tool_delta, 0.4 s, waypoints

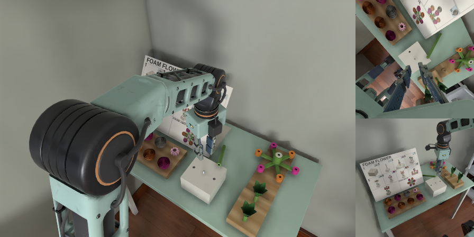R 48 635 449, 0 100 0, 84 0 54, 26. Base. Camera 842, -4 73 68, 100 6 0

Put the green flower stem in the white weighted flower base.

R499500500500500398500 B500500500
